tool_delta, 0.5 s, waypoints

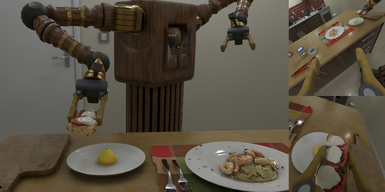R -155 228 773, -6 61 -79, -100 -4 5, 56. L 374 64 1231, -24 49 -84, -94 9 33, 100. Camera 339, 0 21 98, 100 0 0

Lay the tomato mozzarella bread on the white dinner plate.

R505361494474497513499 L500500500500500500500
